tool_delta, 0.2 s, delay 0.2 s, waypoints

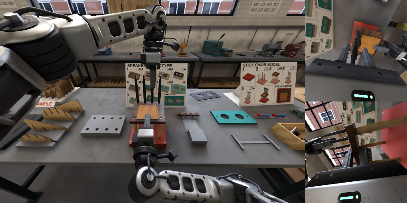R -19 294 293, 1 -1 100, 0 100 1, 18. L 2 179 400, -1 100 0, 0 0 -100, 40. Base. Head 0 35. Camera 1286, 0 57 82, 100 0 0

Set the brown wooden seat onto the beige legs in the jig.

R500500501500499500483 L483500485499501500500 B500500500 E497499
